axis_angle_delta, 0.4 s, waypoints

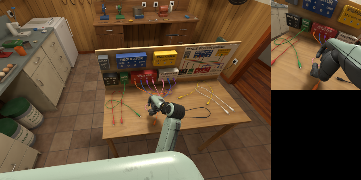R 183 510 108, -31 13 -94, 10 99 11, 11, tips 22 35 129, 23 78 131, 8 53 90, -13 49 80. Base. Head 83 48. Camera 39 78 792, 8 66 -74, 99 -12 0

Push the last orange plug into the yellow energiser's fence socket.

position: 2.6 -3.7 -3.9; rotation: -0.16 0.05 0.99 25.4; gripper: 1.0; thumb: 0.0 0.0 0.0; index: 0.0 0.0 0.0; middle: -0.1 0.0 -0.1; ring: 0.0 0.0 0.0
base: 0.0 0.0 0.0
